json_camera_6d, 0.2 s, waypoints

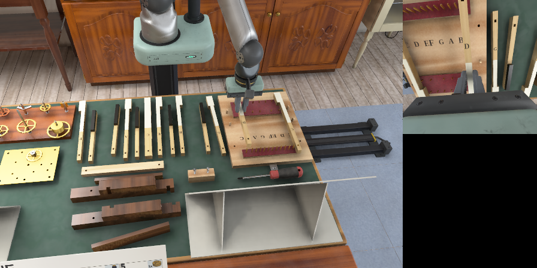R 131 -87 1125, -3 64 77, -99 7 -9, 12. Base. Camera 891, 2 -64 -76
{"arm": {"position": [0.131, -0.087, 1.125], "rotation": [0.118, 0.765, -0.634, -0.993, 0.074, -0.095], "gripper": 0.012}, "base": [0.000, 0.000, 0.000]}

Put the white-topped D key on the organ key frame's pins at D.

{"arm": {"position": [0.226, -0.087, 1.130], "rotation": [0.119, 0.760, -0.638, -0.993, 0.077, -0.094], "gripper": 0.000}, "base": [0.000, 0.000, 0.000]}
